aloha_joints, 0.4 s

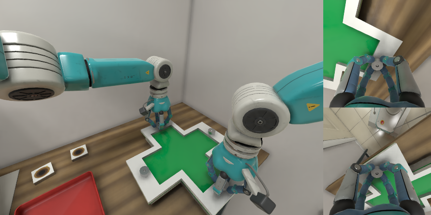R joints 81 18 -108 87 -98 55 -157, 383 -38 71, 0 0 -100, 42 91 0, 21, tips 0 -17 123, 16 0 122, 0 17 123, -18 0 123. L joints 51 21 -46 56 -130 84 160, 539 194 70, 0 0 -100, -59 81 0, 22, tips 0 18 123, 17 0 123, 0 -18 122, -18 0 123. Torso joints 600. Base. Head 22 31. Camera 159 33 397, 79 31 -52, 37 -93 0
[0.887, 0.370, -0.808, 0.986, -2.260, 1.473, 2.796, 0.17, 0.000, 0.018, 0.123, 0.017, 0.000, 0.123, 0.000, -0.018, 0.122, -0.018, 0.000, 0.123, 1.419, 0.314, -1.879, 1.516, -1.708, 0.952, -2.735, 0.16, 0.000, -0.017, 0.123, 0.016, 0.000, 0.122, 0.000, 0.017, 0.123, -0.018, 0.000, 0.123, 0.600, 0.000, 0.000, 0.000, 0.376, 0.548]

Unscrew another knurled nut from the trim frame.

[0.930, 0.408, -0.925, 0.987, -2.157, 1.423, 2.086, 0.25, 0.000, 0.023, 0.123, 0.021, 0.000, 0.123, 0.000, -0.022, 0.122, -0.023, 0.000, 0.122, 1.386, 0.329, -1.833, 1.521, -1.743, 0.995, -1.986, 0.27, 0.000, -0.023, 0.123, 0.025, 0.000, 0.122, 0.000, 0.025, 0.122, -0.024, 0.000, 0.123, 0.600, 0.000, 0.000, 0.000, 0.376, 0.548]
